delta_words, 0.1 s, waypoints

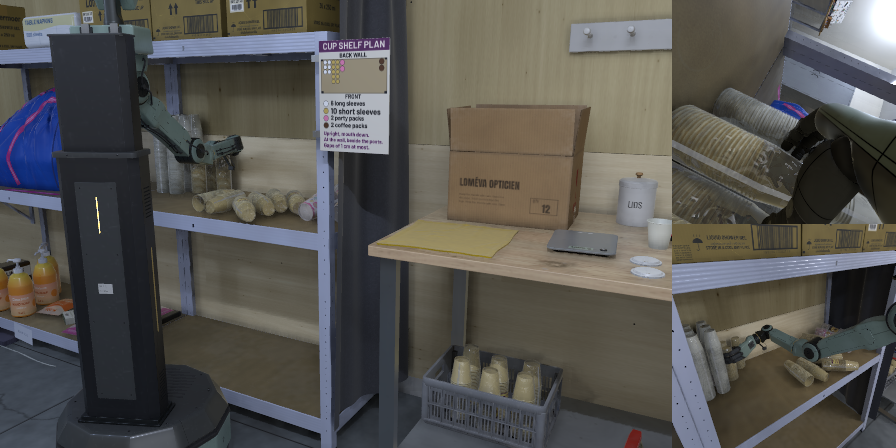R -647 340 2760, -39 28 88, -91 1 -41, 84, tips 12 3 148, 27 108 150, 5 102 150, -16 100 145. Base. Camera 1326, 0 23 97, 100 1 0

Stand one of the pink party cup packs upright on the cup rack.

R right 0 tipaway 1 close 10t501506500i501496500m500498501r500498500 B501500501
